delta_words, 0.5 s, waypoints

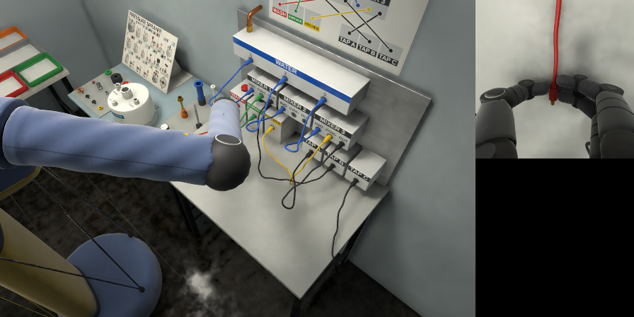R -101 1157 776, 7 99 -8, 72 0 69, 11, tips 0 -20 159, 15 12 160, -15 16 160. Base. Camera 1961, -5 80 60, 100 6 0

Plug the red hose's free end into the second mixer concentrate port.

R down 2 close 11t500504499i500495499m500497498 B500500500
